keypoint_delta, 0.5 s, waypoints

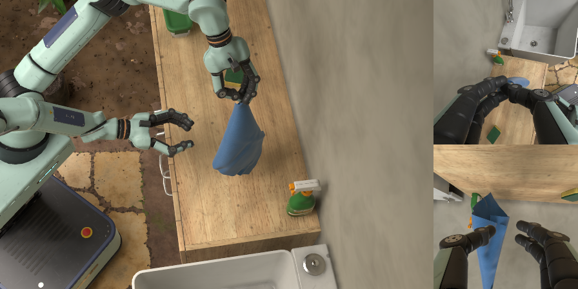R -77 1494 771, 94 32 8, -10 2 100, 39, tips 0 -31 177, 15 30 178, -15 31 178. L 75 1232 747, 31 89 -34, -88 13 -46, 0, tips 0 1 172, 15 -6 176, -15 -2 175. Camera 2509, 1 90 44, 100 -1 0

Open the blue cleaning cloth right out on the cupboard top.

R501499499498503506498502497t500500500i500500500m500500500 L504499516505498499498504509t500482489i500518490m500514492
